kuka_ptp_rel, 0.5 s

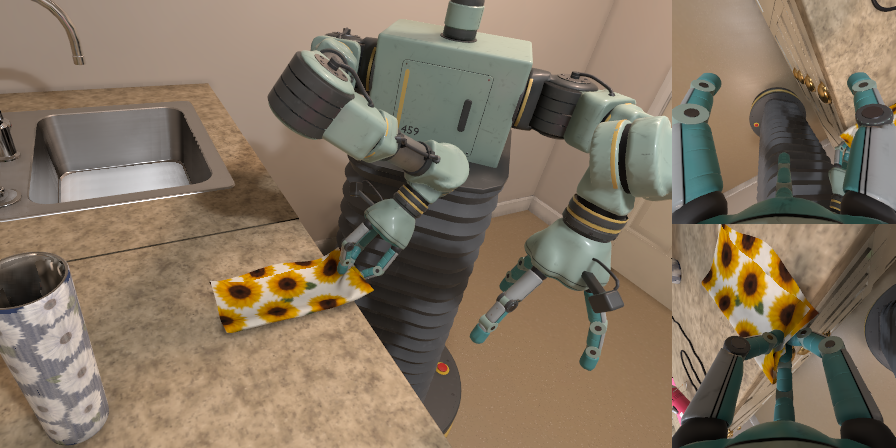R joints 101 -7 -118 131 -145 128 137, 352 -71 19, 47 -47 -75, -53 53 -66, 1, tips 0 -8 146, 7 5 145, -7 5 145. L joints 93 47 -78 113 -124 114 -16, 477 201 132, 13 -12 -98, 70 -69 18, 142, tips 0 82 147, 71 -41 146, -71 -41 147. Torso joints 371. Camera 947 63 547, -79 -22 -58, -33 94 10

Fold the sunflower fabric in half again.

R: PTP_REL {A1 3.05, A2 20.30, A3 12.02, A4 2.00, A5 9.91, A6 -10.11, A7 -13.88}
R: GRIP(0.0)
L: PTP_REL {A1 0.01, A2 -0.02, A3 0.00, A4 0.03, A5 -0.01, A6 0.02, A7 0.05}
